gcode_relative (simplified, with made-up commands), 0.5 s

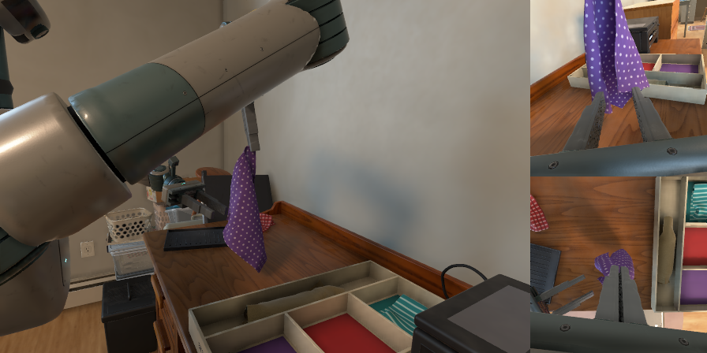R 543 93 357, 17 -4 -98, -21 -98 1, 2. L 478 185 169, 37 -90 -24, -93 -38 0, 41. Base. Camera 158 -584 423, 52 84 -18, 85 -52 2

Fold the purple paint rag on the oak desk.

T1 G91 G1 X0.0 Y0.0 Z0.0 A0.0 B0.0 C0.0 S0.0
